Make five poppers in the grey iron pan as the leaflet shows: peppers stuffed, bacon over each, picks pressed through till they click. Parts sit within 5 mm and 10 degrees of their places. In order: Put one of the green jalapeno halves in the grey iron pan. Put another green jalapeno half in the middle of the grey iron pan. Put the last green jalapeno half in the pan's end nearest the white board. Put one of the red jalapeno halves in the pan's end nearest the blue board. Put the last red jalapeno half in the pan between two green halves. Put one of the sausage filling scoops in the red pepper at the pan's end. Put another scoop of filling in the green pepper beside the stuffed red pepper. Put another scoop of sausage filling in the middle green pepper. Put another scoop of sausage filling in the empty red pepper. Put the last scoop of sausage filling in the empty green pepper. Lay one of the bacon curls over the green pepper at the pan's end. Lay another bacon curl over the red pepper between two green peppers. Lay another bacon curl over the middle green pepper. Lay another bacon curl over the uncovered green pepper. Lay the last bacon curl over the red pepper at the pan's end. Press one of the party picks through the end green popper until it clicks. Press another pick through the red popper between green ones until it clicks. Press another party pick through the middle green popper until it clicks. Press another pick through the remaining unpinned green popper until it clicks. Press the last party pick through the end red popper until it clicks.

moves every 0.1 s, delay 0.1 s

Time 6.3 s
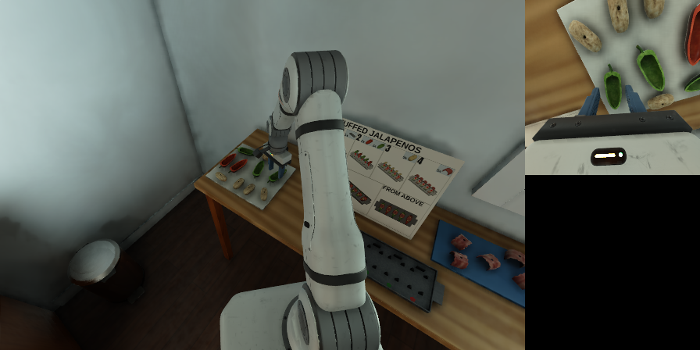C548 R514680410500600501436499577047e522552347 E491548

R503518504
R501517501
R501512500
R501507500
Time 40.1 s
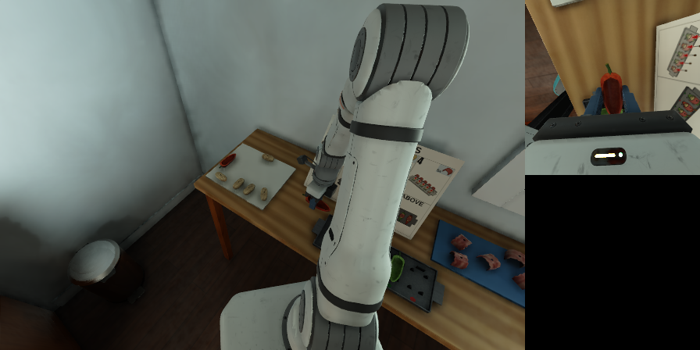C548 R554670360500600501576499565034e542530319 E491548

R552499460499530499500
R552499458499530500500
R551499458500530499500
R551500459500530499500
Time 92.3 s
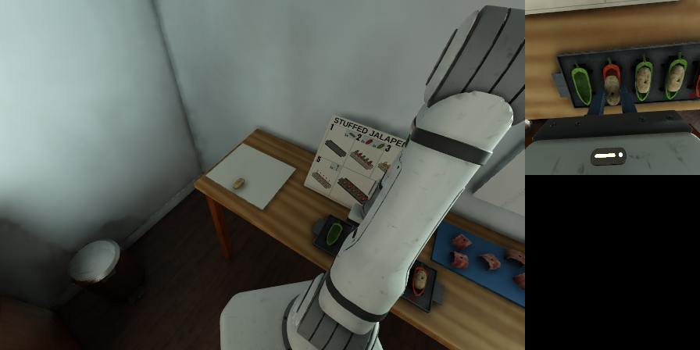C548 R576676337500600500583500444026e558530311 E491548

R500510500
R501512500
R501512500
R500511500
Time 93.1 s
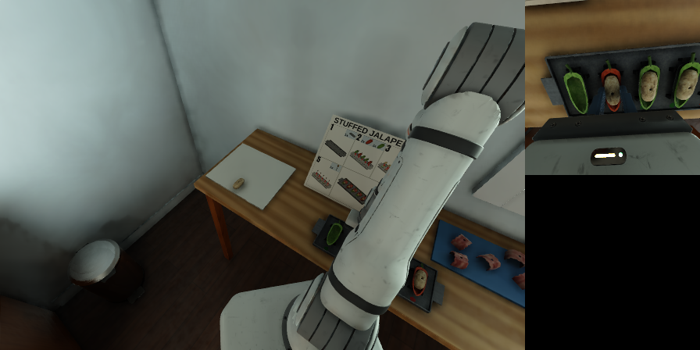C548 R576684337500600500583500444026e564535319 E491548

hold
R500500500
hold
hold
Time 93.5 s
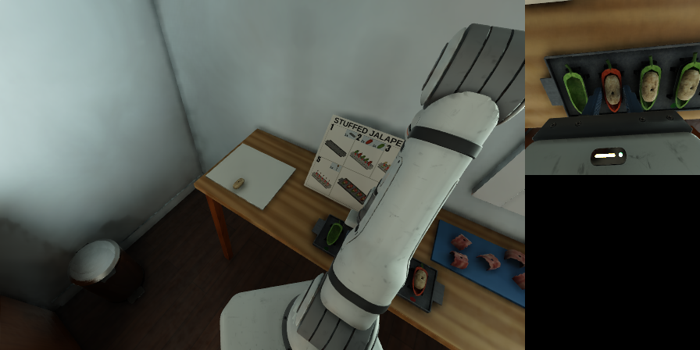C548 R576685337500600500583500444039e564535319 E491548

hold
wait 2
R500493500
R500485500
R496473502
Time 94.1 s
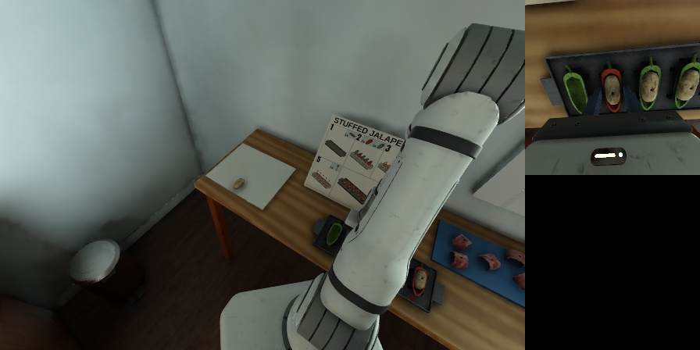C548 R576682337500600500583500444039e562533316 E491548

R489466506
R472474518
R455489528
R447498536
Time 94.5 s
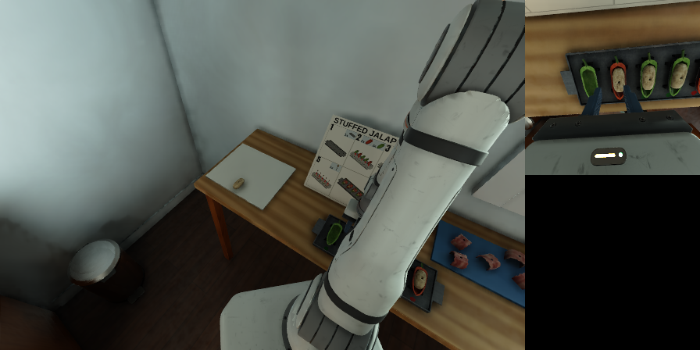C548 R566672344500600500583499444039e550527311 E491548

R445500537500501500500
R444501536
R444502536
R444502535500501501500
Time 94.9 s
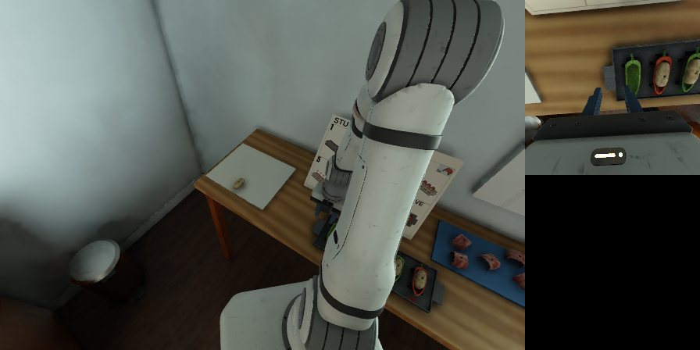C548 R543672359501600499582499443039e537529318 E491548

R443502534
R444500534
R445499535
R445499536501501501500
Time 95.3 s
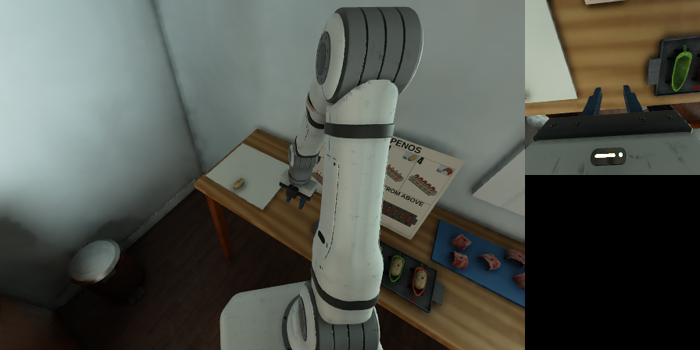C548 R520672373501600499582499442039e525533325 E491548

R444500537
R445500537500501501500
R446500537
R446500535
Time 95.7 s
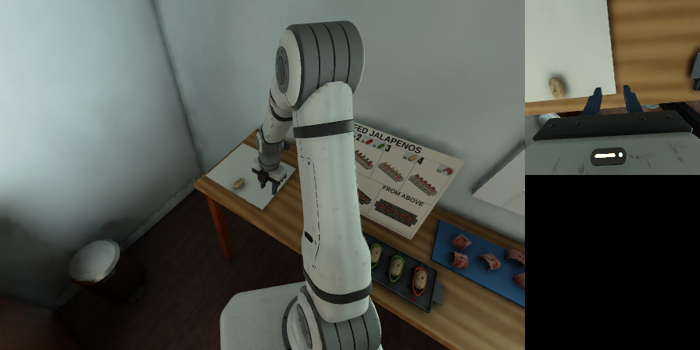C548 R497671388501600499581499441039e513540332 E491548

R447501533
R455503528
R466506522501501501500
R480509513
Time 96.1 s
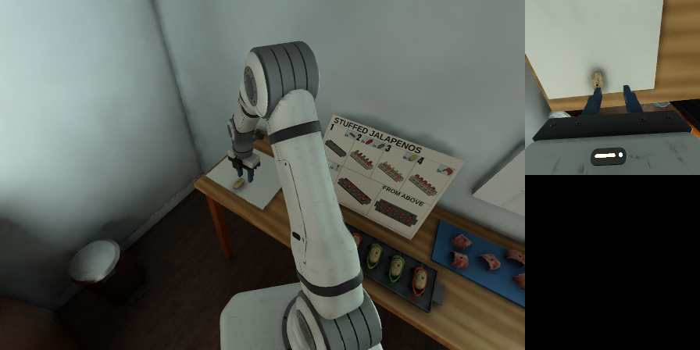C548 R479672400501600500581499441039e504548338 E491548

R490511505
R497510501500500500500
R499507500
hold
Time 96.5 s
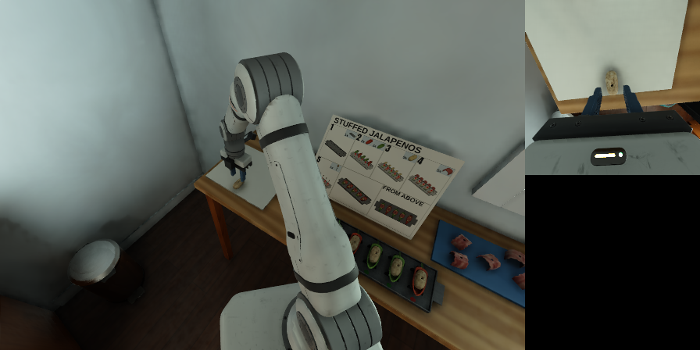C548 R476676401501600500580499440039e502551341 E491548

hold
hold
hold
R500504500
R499509500500501500500
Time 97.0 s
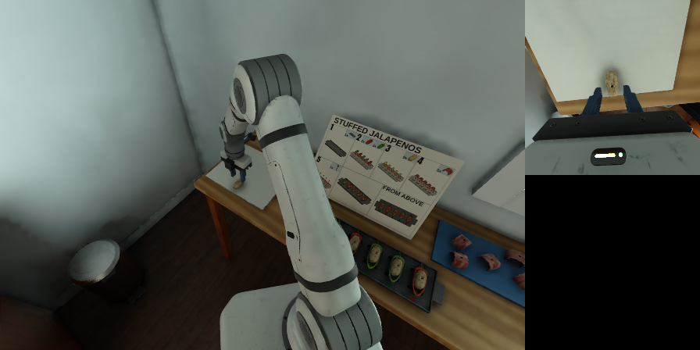C548 R476677401501600500580499440039e502552341 E491548

R499514500
R499516499
R500514499
R500510499
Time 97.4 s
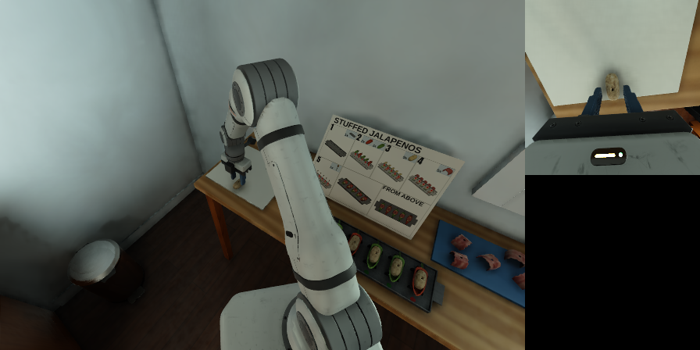C548 R476682401501600499580499440039e500555344 E491548

R501506500
R501504499
R500502500
hold
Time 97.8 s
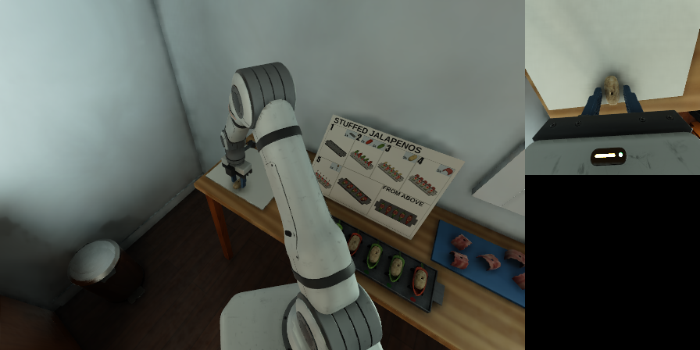C548 R476685401501600500580499440039e500556344 E491548

hold
R500499500500500500483
hold
hold
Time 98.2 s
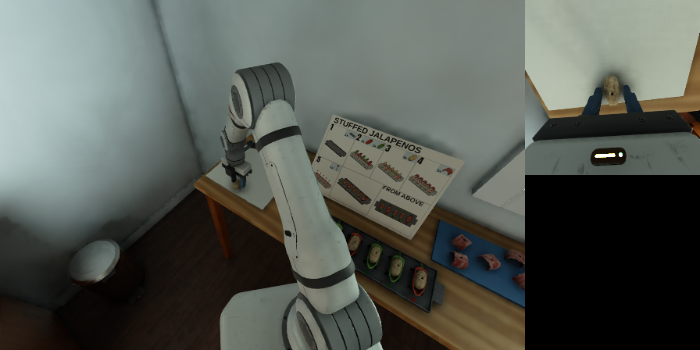C548 R476685401501600500580499440030e500556344 E491548

hold
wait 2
R500494500
R501486500
R503473498
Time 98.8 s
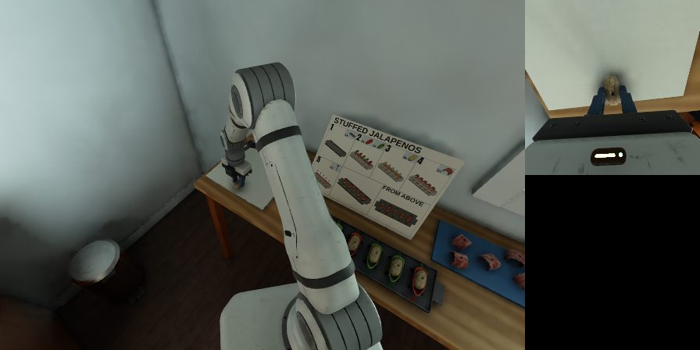C548 R476682401501600500580499440026e500555343 E491548

R508464494
R525469484
R542483474
R552493468500499500500
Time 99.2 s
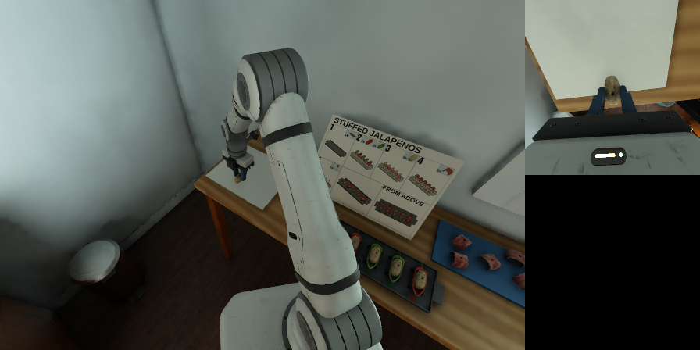C548 R485671395500600500580500440026e508544335 E491548

R554497466
R554499465
R554500464499499499500
R554501464
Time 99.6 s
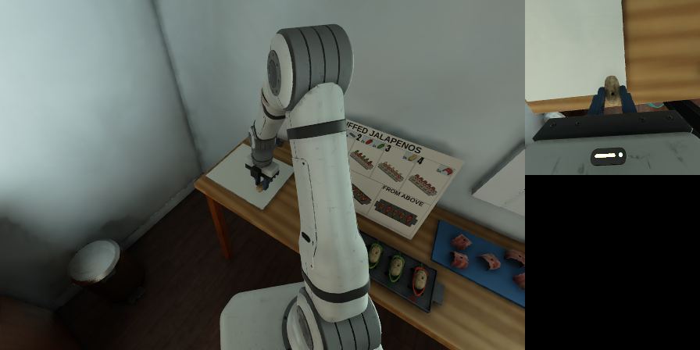C548 R505670382500600500580500441026e519535328 E491548

R553501464500499500500
R553500465500499500500
R554498467
R555499467499499499500
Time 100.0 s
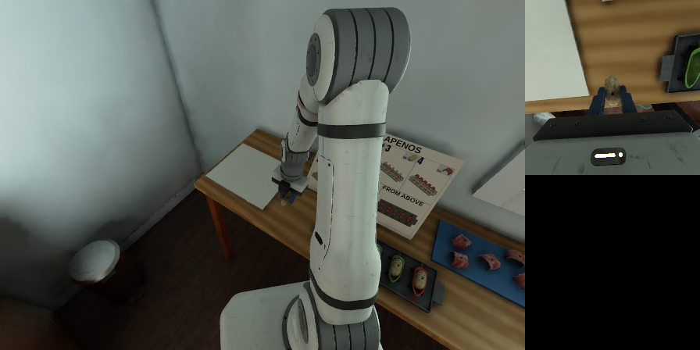C548 R530670366500600500581500442026e531530321 E491548

R556500465
R555501465500499499500
R551501468500499499500
R542505474
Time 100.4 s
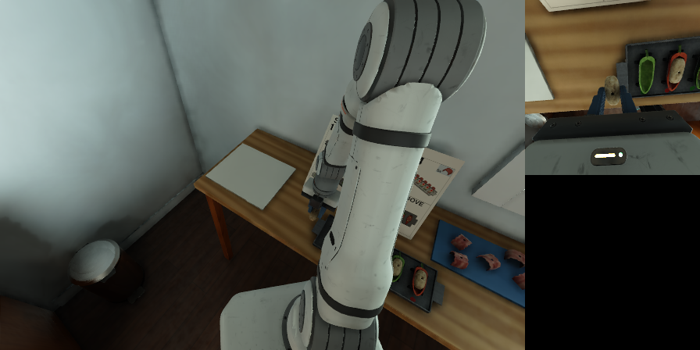C548 R552671352500600500582500443026e542527314 E491548

R533508481499499499500
R520511489
R510512495
R503510499
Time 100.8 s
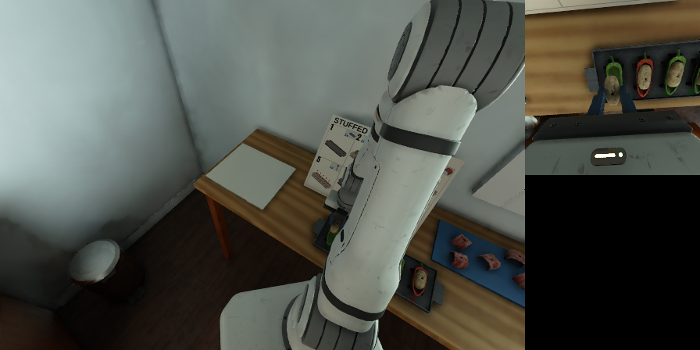C548 R562675346500600499583499444026e549529315 E491548

R501506500
R500503500
R500501500
hold
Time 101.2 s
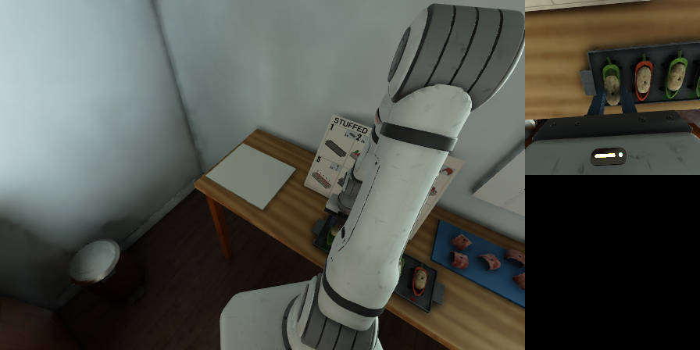C548 R562677346501600499583499444026e550530317 E491548

hold
hold
R500504500
R500509501
R500512501
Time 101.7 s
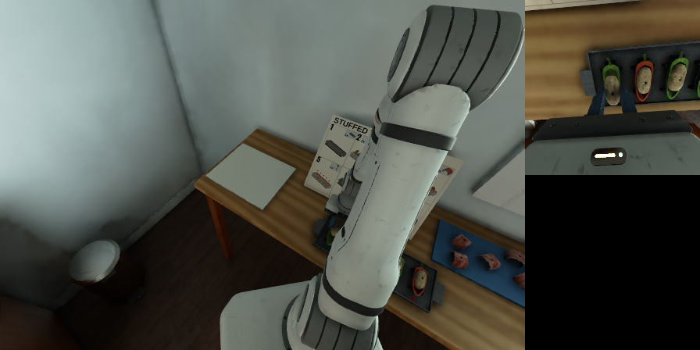C548 R562679346501600499583499444026e551531319 E491548

R500512500
R500511499
R501510500501500500500
R501507500
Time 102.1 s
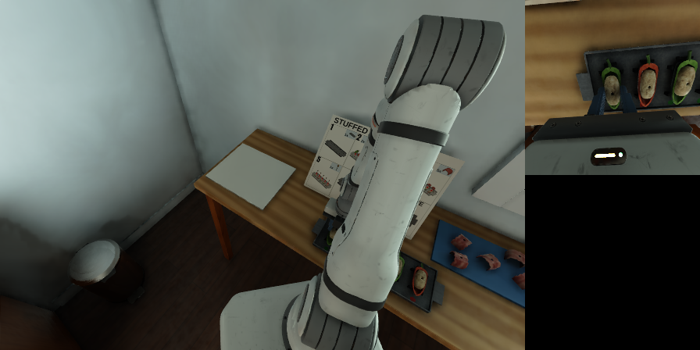C548 R562684346500600500583500444026e553535324 E491548

R500505500500500500514
R500503499500500500513
R500501500
hold
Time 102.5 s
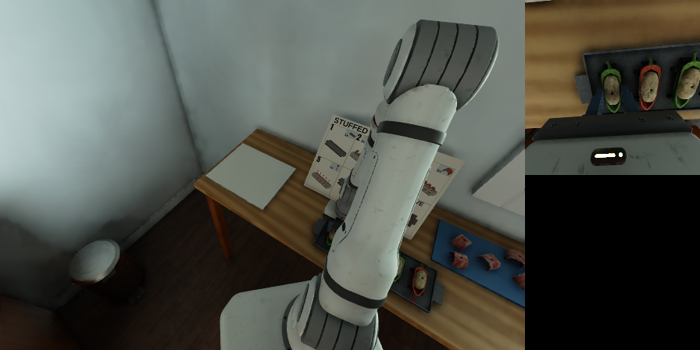C548 R562685346500600500583500444039e553536325 E491548

hold
hold
R499493500
R500485500500500500516
R506473498500503500500
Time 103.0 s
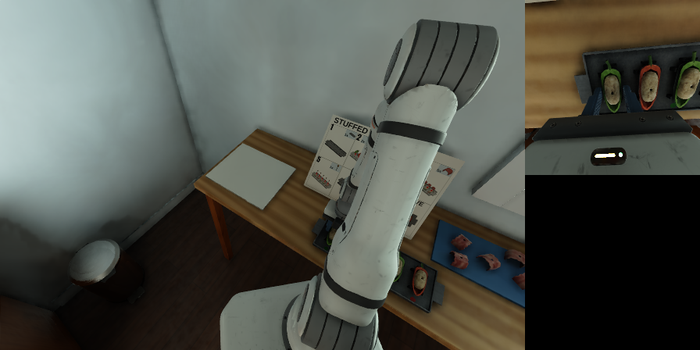C548 R562683346500600500583500444039e552534322 E491548

R517466496500507500500
R537475491500516500500
R554490486500524500500
R563499484499528500500
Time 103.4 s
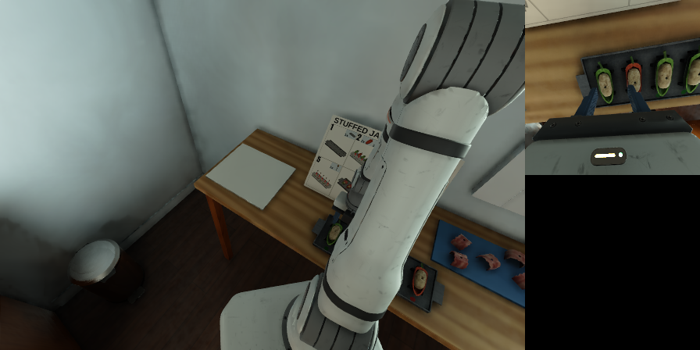C548 R576672343500600500569500428055e556528310 E491548

R563499482499528500500
R563499482500529500500
R566500482500529499500
R568500482499529499500
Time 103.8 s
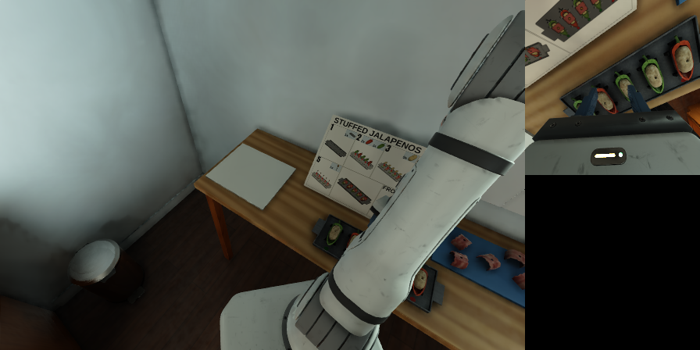C548 R602672336499600500534500406055e569531306 E491548

R568499482499529499500
R567499483500529499500
R566501485500529499500
R565502485499528500500
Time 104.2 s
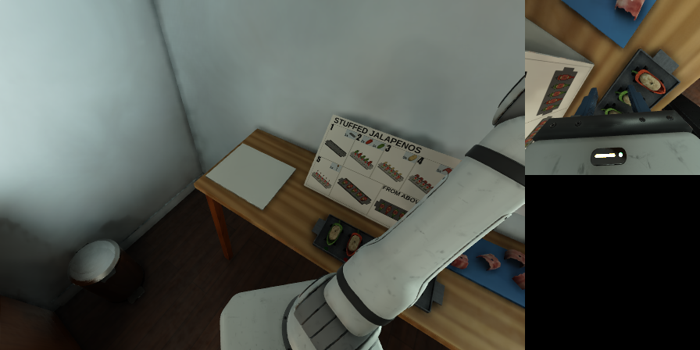C548 R630671328500600500493500400055e583537301 E491548

R563503485499527500500
R554503487500524499500
R542504490500519499500
R526507494500512499500
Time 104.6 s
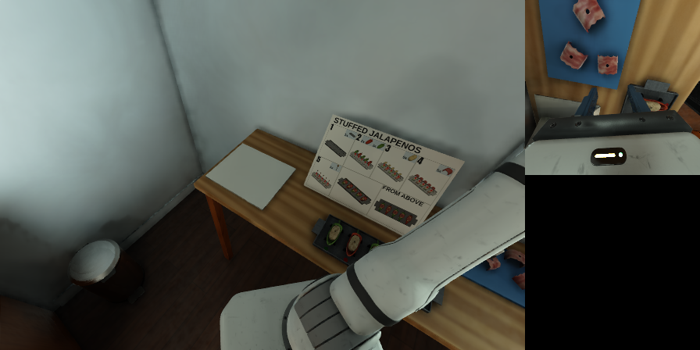C548 R650672323499600500463500407055e594545299 E491548

R514511497500506499500
R505510499
R502506500
hold
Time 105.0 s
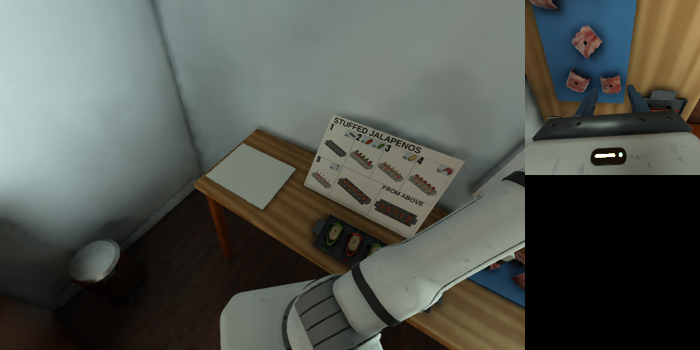C548 R656676322500600500455500411055e598548299 E491548

R500501500
hold
hold
R500505502500498500500
R500511503500497500500
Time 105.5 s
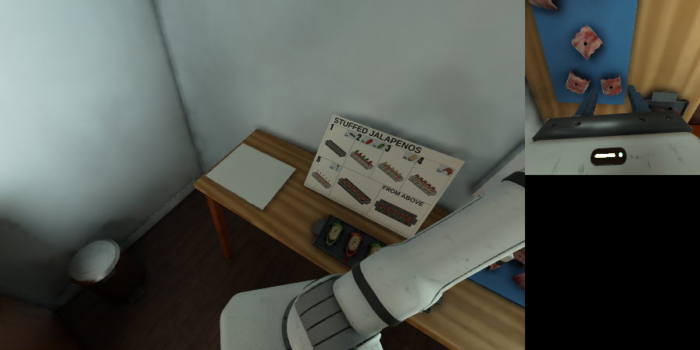C548 R656677322500600500456500410055e599548299 E491548

R500518503500497500500
R500521501500497500500
R500519500
R500514500
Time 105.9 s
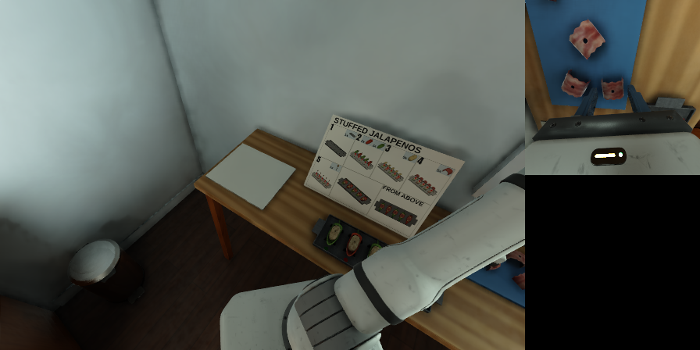C548 R656684323500600500460500408055e602553301 E491548

R499508500
R499505500
hold
hold
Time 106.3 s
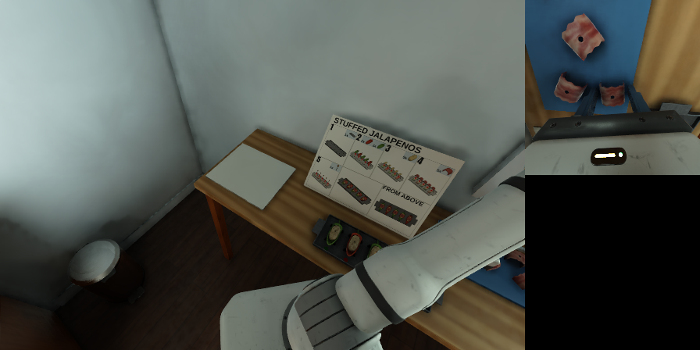C548 R656687323500600500460500408055e603555302 E491548

R500499500500500500484
hold
hold
hold
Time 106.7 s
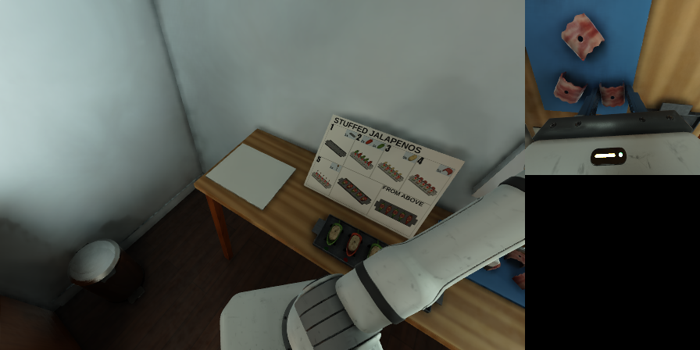C548 R656687323500600500460500408043e603555302 E491548

hold
hold
R500494500
R499485500
R496470500500499500500
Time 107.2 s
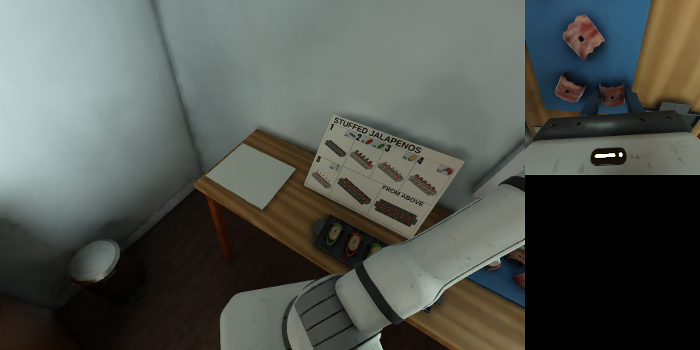C548 R655685323500600500460500408043e602553301 E491548

R489460502500496500500
R470465507500487500500
R450479512500478500500
R438492516499474500500
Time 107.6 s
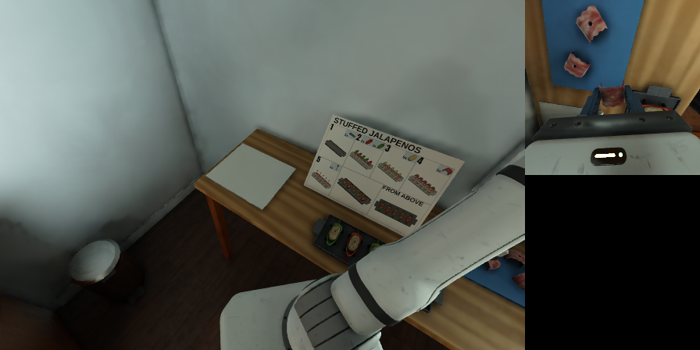C548 R641671327501600500481500402043e590541300 E491548

R435498517499472501500
R434501517500472501500
R434501517500472501500
R434501517500472501500
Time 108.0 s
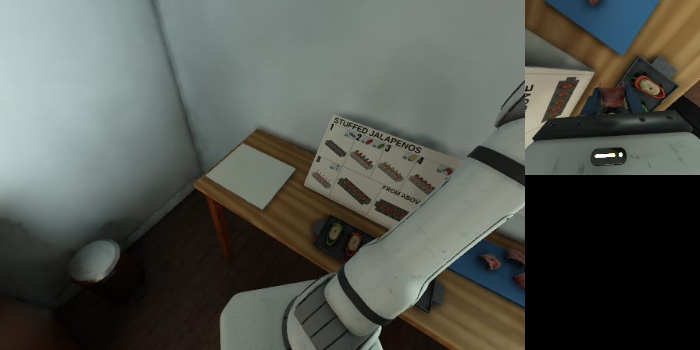C548 R617671333501600499516499401043e576534304 E491548

R434500517500472501500
R435500517500472501500
R435500517500471501500
R435500517501471501500
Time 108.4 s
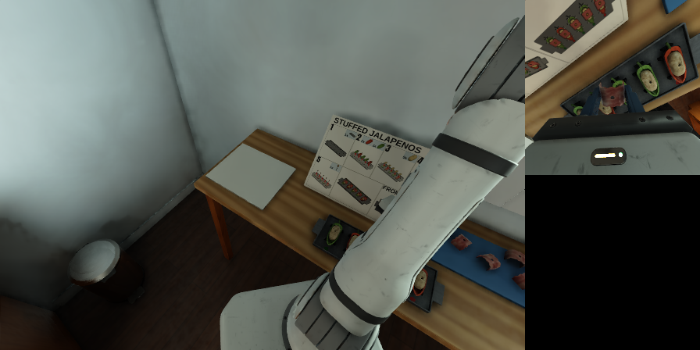C548 R586671341501600499559499419043e562529308 E491548

R436499517501473501500
R444500515500477501500
R456502512500481501500
R472507508500488501500
